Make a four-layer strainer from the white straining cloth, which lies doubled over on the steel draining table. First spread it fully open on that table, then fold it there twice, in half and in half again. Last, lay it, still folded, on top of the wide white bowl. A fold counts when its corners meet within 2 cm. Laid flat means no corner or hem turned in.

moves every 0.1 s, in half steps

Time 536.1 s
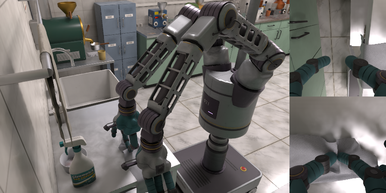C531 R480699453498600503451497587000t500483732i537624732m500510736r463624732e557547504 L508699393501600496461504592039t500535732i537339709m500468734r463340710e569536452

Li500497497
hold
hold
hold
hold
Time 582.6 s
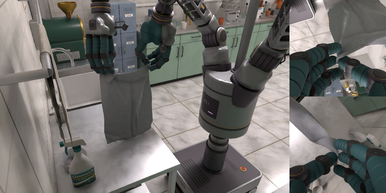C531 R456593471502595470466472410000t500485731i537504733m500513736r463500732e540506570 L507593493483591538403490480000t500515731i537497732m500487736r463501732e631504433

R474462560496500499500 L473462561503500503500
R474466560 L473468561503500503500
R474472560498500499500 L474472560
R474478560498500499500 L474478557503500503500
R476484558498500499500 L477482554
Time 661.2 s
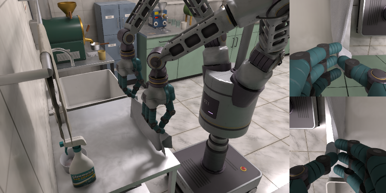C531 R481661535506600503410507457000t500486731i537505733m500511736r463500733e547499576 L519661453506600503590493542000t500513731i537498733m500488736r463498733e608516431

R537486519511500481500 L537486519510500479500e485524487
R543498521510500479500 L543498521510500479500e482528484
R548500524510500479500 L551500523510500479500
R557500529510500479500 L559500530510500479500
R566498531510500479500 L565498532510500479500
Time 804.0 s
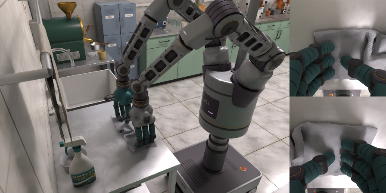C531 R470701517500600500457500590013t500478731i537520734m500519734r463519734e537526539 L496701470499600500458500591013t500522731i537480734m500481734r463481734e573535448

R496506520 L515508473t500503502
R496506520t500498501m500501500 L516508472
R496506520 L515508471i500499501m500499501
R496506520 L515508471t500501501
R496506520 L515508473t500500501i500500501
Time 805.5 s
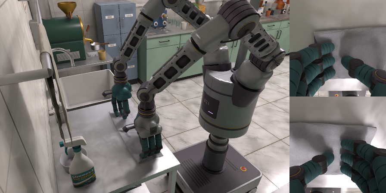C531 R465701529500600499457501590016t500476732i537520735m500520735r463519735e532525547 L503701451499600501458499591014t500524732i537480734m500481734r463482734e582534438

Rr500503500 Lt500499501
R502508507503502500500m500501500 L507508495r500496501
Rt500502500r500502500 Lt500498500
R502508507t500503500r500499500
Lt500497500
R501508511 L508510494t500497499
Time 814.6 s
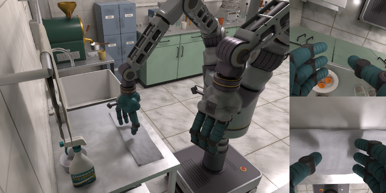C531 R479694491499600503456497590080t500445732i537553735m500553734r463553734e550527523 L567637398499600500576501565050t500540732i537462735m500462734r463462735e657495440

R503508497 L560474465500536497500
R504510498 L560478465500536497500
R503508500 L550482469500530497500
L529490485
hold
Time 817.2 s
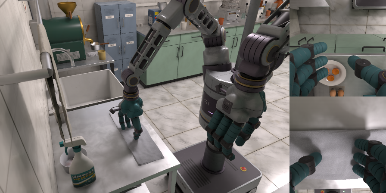C531 R483700488499600503456497590080t500445732i537553735m500553734r463553734e550530520 L579633390500600500590500543050t500540732i537462735m500462734r463462735e663492444

R512496508
hold
hold
hold
hold
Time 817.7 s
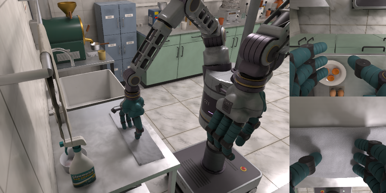C531 R484700488499600503456497590080t500445732i537553735m500553734r463553734e551529520 L579633390500600500590500543050t500540732i537462735m500462734r463462735e663492444

R502488504
R502478504
R499470504
R498470509t500502500i500497500m500497500r500497500
R489466525t500508500i500495500m500495500r500492500
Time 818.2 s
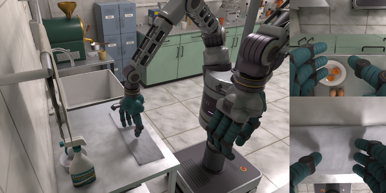C531 R484696489498600503456497590079t500445732i537552735m500552734r463552734e553526522 L579633390500600500590500543050t500540732i537462735m500462734r463462735e663492444

R480464541t500505500i500495500r500495500
R473470553t500505500i500495500m500495500r500495500
R473482559t500505500i500495500m500495500r500496500
R470490562i500495500m500495500r500496500
R469494560t500503500i500498500m500499500r500499500
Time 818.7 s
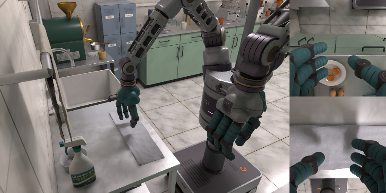C531 R477690502498600502456497590064t500453732i537545735m500545734r463544734e549521530 L579633390500600500590500543050t500540732i537462735m500462734r463462735e663492444

R468496565500502500500i500498500m500498500r500499500
R468498567t500503500i500498500r500498500
R466500573t500501500i500499500r500499500
R461498575
R459498581502502501500
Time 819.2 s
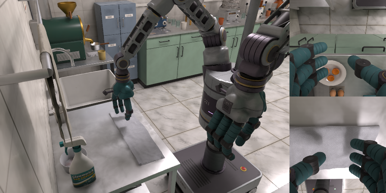C531 R468690519499600502457497590060t500455732i537543735m500543734r463542734e541520540 L579633390500600500590500543050t500540732i537462735m500462734r463462735e663492444

R462500578
R475498550
R491496519
hold
L503498500
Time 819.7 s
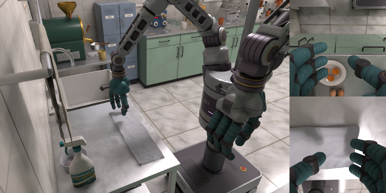C531 R462690530498600503458497590060t500455732i537543735m500543734r463542734e537520546 L579633390500600500590500543050t500540732i537462735m500462734r463462735e663492443

hold
hold
L500494506
R502500501
hold
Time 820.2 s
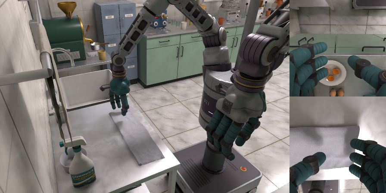C531 R462690530498600503458496590060t500455732i537543735m500543734r463542734e537521545 L579633390500600500590500543050t500540732i537462735m500462734r463462735e663492443

hold
hold
R500496503
R502502501
R503516500
R504526498
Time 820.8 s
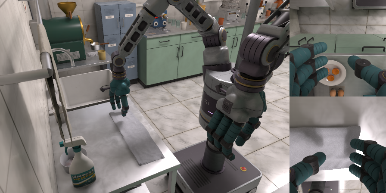C531 R463692530498600503458496590060t500455732i537543735m500543734r463542734e537522544 L579633390500600500590500543050t500540732i537462735m500462734r463462735e663492443

R503528500
R503524500500500500500
R503520503
R502516504
R502516504
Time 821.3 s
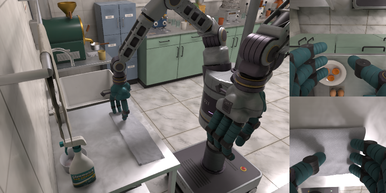C531 R463699529499600504458496590060t500455732i537543735m500543734r463542734e534526543 L579633390500600500590500543050t500540732i537462735m500462734r463462735e663492444

R500514503
R502510501
R500510503
R502510504t500498501
hold
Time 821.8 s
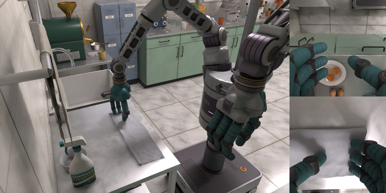C531 R463701529499600502457498590058t500457731i537543735m500543734r463542734e533527544 L580633390500600500590500543050t500540732i537462735m500462734r463462735e663492443

Rt500497502
Rt500496502
Rt500502501i500495500m500495500r500496500
Rt500503501
Rt500504501i500495500m500495500r500496500
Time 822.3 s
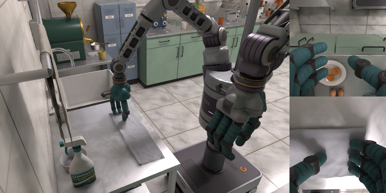C531 R463701529499600501457498590053t500458731i537539735m500539734r463540734e532527544 L579633390500600500590500543050t500540732i537462735m500462734r463462735e663492443

Ri500495500m500495500r500496500
Rt500504500i500495500m500495500r500496500
Rt500504500i500495500m500495500r500496500
Rt500504500i500495500m500495500r500496500
Ri500495500m500495500r500496500
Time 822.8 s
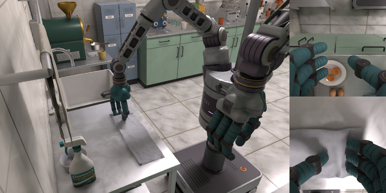C531 R463701529499600501457498590042t500463731i537532735m500532734r463534734e532527544 L579633390500600500590500543050t500540732i537462735m500462734r463462735e663492443

Rt500503501i500495500m500495500r500496500
Rt500503501i500495500m500495500r500496500
Rt500503501i500495500m500495500r500496500
Rt500503501i500495500m500495500r500496500
Rt500503501i500495500m500495500r500496500
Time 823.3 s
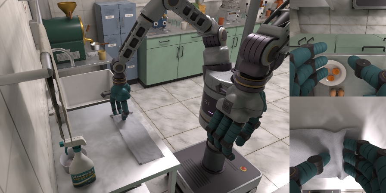C531 R463701529499600502457498590030t500467731i537525735m500525734r463528734e532527544 L579633390500600500590500543050t500540732i537462735m500462734r463462735e663492443

Rt500503500i500495500m500495500r500496500
Rt500503500i500495500m500495500r500496500
Rt500503501i500495500m500495500r500496500
Ri500495500m500495500r500496500
Rt500502501i500495500m500495500r500496500
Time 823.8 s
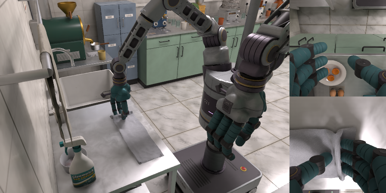C531 R463701529499600502457498590018t500472731i537518734m500518734r463523734e533527544 L579633390500600500590500543050t500540732i537462735m500462734r463462735e663492443

Rt500503501i500495500m500495500r500496500
Rt500503501i500495500m500495500r500496500
Rt500503501i500495500m500495500r500496500
Rt500503501i500495500m500495500r500496500
Rt500503501i500495500m500495500r500496500
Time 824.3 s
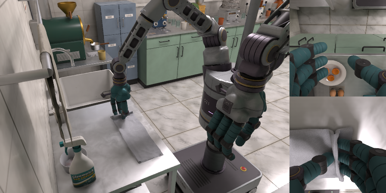C531 R463701529499600502457498590005t500478731i537510734m500511735r463517734e533527544 L579633390500600500590500543050t500540732i537462735m500462734r463462735e663492443

Rt500503501i500495500m500495500r500496500
Rt500499501m500495500r500496500
Rr500496500
Rt500498500m500499499r500496500
R502510504r500496500
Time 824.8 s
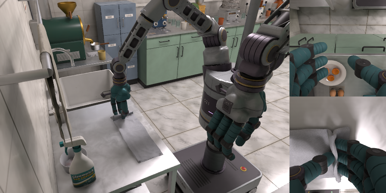C531 R463701529499600502457497590002t500478731i537505734m500508735r463511734e533527543 L579633390500600500590500543050t500540732i537462735m500462734r463462735e663492443

Rr500496500
Rt500498501r500495500
Rt500499501r500500499
Rt500503499i500497499m500497499r500499499
Rt500507498i500496498m500495498r500498498
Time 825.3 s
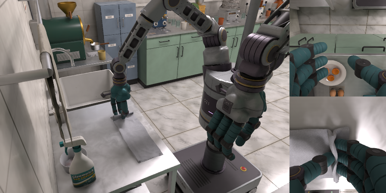C531 R463701529499600502457497590002t500479731i537504734m500508734r463507734e533527543 L579633390500600500590500543050t500540732i537462735m500462734r463462735e663492443

Rt500508498i500495498m500494498
R502508504t500507498
R504508501
R506508500
R504508498
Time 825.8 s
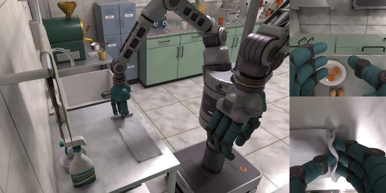C531 R463701529498600503458497591001t500480730i537500732m500509735r463505732e533527543 L579633390500600500590500543050t500540732i537462735m500462734r463462735e663492443

R505508497
R507508495
R508508494
R507508495
R507508495
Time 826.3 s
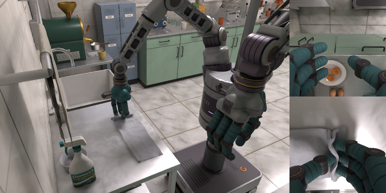C531 R464701527498600503458496590001t500481730i537500732m500510735r463505732e534527541 L579633390500600500590500543050t500540732i537462735m500462734r463462735e663492443

R507508495
R507508495
R507508495
R505508497
R507508495
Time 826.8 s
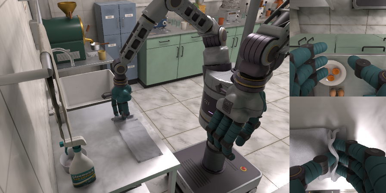C531 R464701526498600503457496590001t500481730i537500732m500510735r463505732e535527540 L579633390500600500590500543050t500540732i537462735m500462734r463462735e663492443

R507508495
R507508495
R507508495
R507508495
R505508494
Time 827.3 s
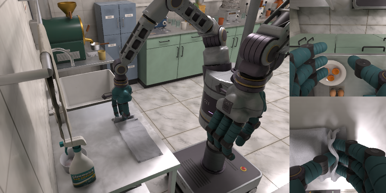C531 R465701524498600503458496590001t500481730i537500732m500510735r463505732e535527539 L579633390500600500590500543050t500540732i537462735m500462734r463462735e663492443

R505508494
R507508495
R507508495
R507508495
hold
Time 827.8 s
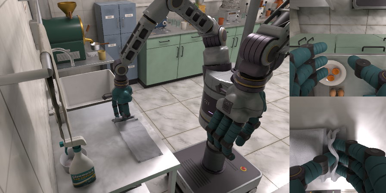C531 R466701523498600503458496590001t500481730i537500732m500510735r463505732e536528538 L579633390500600500590500543050t500540732i537462735m500462734r463462735e663492443

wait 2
R504504501
R504498501
R504490501
R503478503r500499500
R503464500t500506498
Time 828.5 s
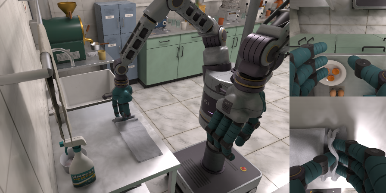C531 R466699522498600503457496590001t500481730i537500732m500510735r463505732e537526539 L579633390500600500590500543050t500540732i537462735m500462734r463462735e663492443

R504452495
R507442492
R506434490
R505444491
hold
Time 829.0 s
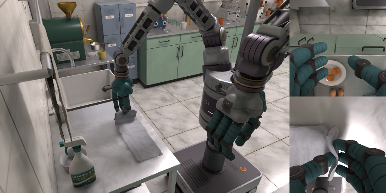C531 R467685520498600503458497590001t500481730i537500732m500510735r463504732e544517540 L579633390500600500590500543050t500540732i537462735m500462734r463462735e663492443

R500494503
hold
hold
hold
hold
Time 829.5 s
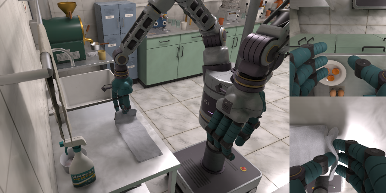C531 R467685520498600503458496590001t500481730i537500732m500510735r463504732e544518540 L579633390500600500590500543050t500540732i537462735m500462734r463462735e663492443

hold
hold
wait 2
R513466479493500496500
R524436457485500493500
R529420446481500491500m500492497r500499500
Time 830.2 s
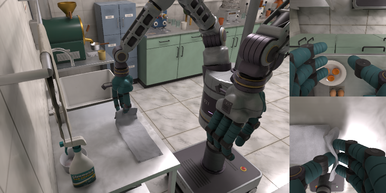C531 R469679515501600498458502591001t500481730i537500732m500510735r463504732e545514544 L579633390500600500590500543050t500540732i537462735m500462734r463462735e663492443

R532422445481500491500
R530424444482500490500
R530422441482500490500
R531422440482500490500
R532420438484500491500
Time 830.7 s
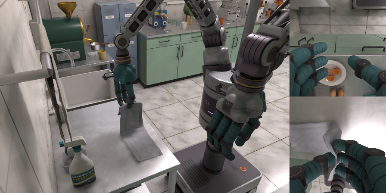C531 R477659499507598483458518589001t500481731i537500732m500510735r463504732e550504553 L579633390500600500590500543050t500540732i537462735m500462734r463462735e663492443

R534420437485500490500
R535418432485500490500
R535420429484500491500
R535418429485498493500
R535420432485498493500
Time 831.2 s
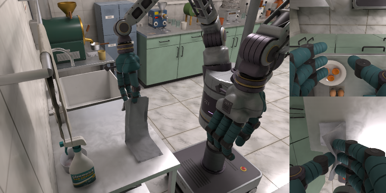C531 R486639480513595471460531586001t500481731i537500732m500510735r463504732e556498558 L579633390500600500590500543050t500540732i537462735m500462734r463462735e663492443

R535420432485500493500
R532426438488500492500
R527436447490500494500
R520456465491500495500
R510474482
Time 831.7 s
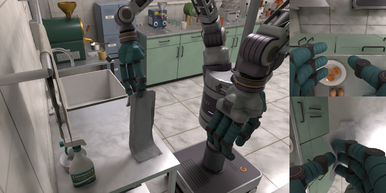C531 R494622465517591463462540583001t500481731i537500732m500510735r463504732e560495559 L579633390500600500590500543050t500540732i537462735m500462734r463462735e663492443

R504488495
hold
hold
hold
hold
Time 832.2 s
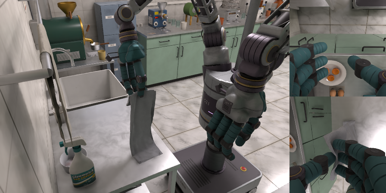C531 R494621463518591462462542582001t500481731i537500732m500510735r463504732e559495559 L579633390500600500590500543050t500540732i537462735m500462734r463462735e663492443

R501500508
R494512519502500501500
R485528535505500504500
R477548554507500504500
R471562567510500504500
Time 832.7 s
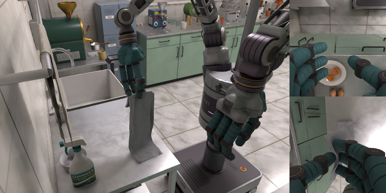C531 R491627470516592465461538584001t500481731i537500732m500510735r463504732e558496560 L579633390500600500590500543050t500540732i537462735m500462734r463462735e663492443

R466570576513500506500
R467570575513500506500
R469570576512500508500
R467572577515500507500
R466570576515500507500
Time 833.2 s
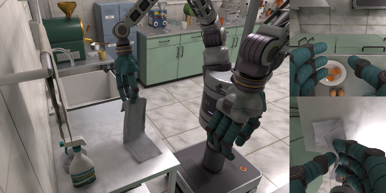C531 R482647489512596476459527587001t500481731i537500732m500510735r463504732e552501558 L579633390500600500590500543050t500540732i537462735m500462734r463462735e663492443

R468570573515500507500
R470570572512500508500
R470568572512500508500
R469566569512502508500
R471566567512502508500
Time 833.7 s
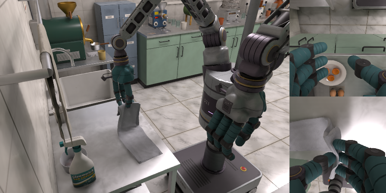C531 R473666508507599486458516589001t500481731i537500732m500510735r463504732e545507555 L579633390500600500590500543050t500540732i537462735m500462734r463462735e663492444

R471568567512500508500
R469568569510500506500t500506498
R471568567510500506500
R473562564510500506500
R484538539
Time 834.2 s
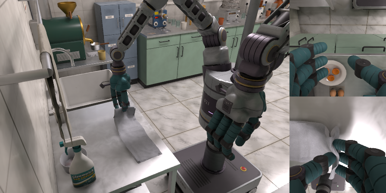C531 R465685526503600496458505590001t500481731i537500732m500510735r463504732e537517552 L579633390500600500590500543050t500540732i537462735m500462734r463462735e663492444

R495510515t500506498
L503496503
hold
R502496501500500503500
R500498503
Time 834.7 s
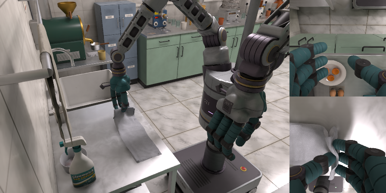C531 R464687527502600497458504590001t500481731i537500732m500510735r463504732e536518551 L580633390500600500590500543050t500540732i537462735m500462734r463462735e663492443

hold
hold
hold
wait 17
R504512495507500504500
R506528490513500506500
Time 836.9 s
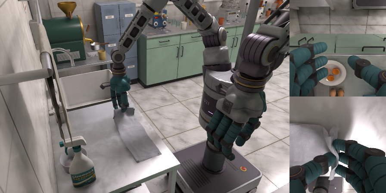C531 R464688527501600498458502591000t500481731i537500732m500510735r463504732e537518549 L580633390500600500590500543050t500540732i537462735m500462734r463462735e663492443

R510538485512500505500
R509538487
R508536488
R509532489
R508524491
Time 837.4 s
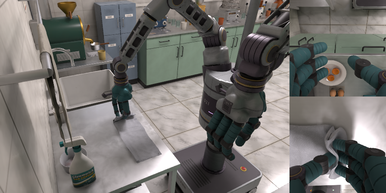C531 R466698523499600504458496590000t500481731i537500732m500510735r463504732e537525539 L579633390500600500590500543050t500540732i537462735m500462734r463462735e663492444

R507520492
R504514495t500498499i500511502m500502499r500510502
R503510500t500483501i500530503m500516499r500518501
Rt500474501i500537502m500525499r500537502
Rt500474502m500524500r500535502
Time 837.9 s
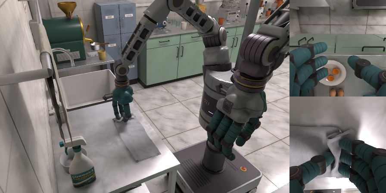C531 R467701521498600504458496590021t500472730i537522734m500521734r463519733e536527538 L580633390500600500590500543050t500540732i537462735m500462734r463462735e663492443

R502506507t500475502i500528500m500528500r500532501
R501506508t500479502i500513500m500515501r500521500
R499508510t500483501i500505500m500508500r500513499
R499508510t500487501r500499500
R501506508t500499501i500499500m500499500r500498500
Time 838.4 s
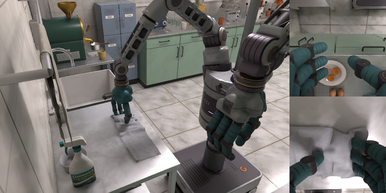C531 R466701523499600502458498591067t500449730i537545734m500545734r463552734e535527540 L579633390500600500590500543050t500540732i537462735m500462734r463462735e663492443

R501506508t500508500i500499500m500498500r500495500
R499506510t500513499i500497499m500496500r500495500
R497506513t500512499
R497506513t500508499m500497499r500496500
R498506511t500505500i500497500m500497500r500496500
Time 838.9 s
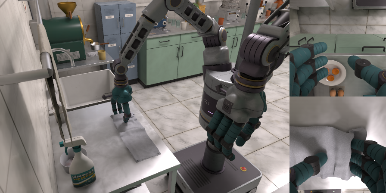C531 R466701524499600502458498590052t500460730i537542733m500541734r463545734e534527541 L580633390500600500590500543050t500540732i537462735m500462734r463462735e663492443

R499504513t500502501r500498500
R498504514t500499502i500499501
R497504513i500500501
R497506513r500500501
R498506511t500498501
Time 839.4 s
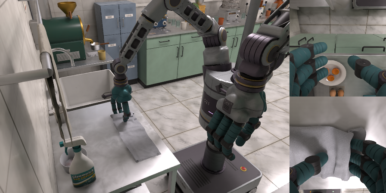C531 R465701526499600502457498590050t500461730i537540734m500539734r463543734e534527542 L580633390500600500590500543050t500540732i537462735m500462734r463462735e663492443

R498506514
R498506514
R498506514r500501500
R498506511t500499501
R498506511
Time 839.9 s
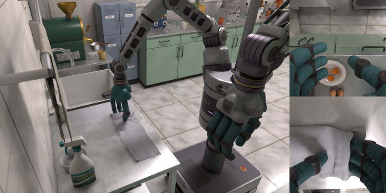C531 R464701527499600502458498591051t500460731i537540734m500539734r463543734e533527543 L579633390500600500590500543050t500540732i537462735m500462734r463462735e663492443

R499506513t500499501
R498506514
R496506517
R494506522
R492506528
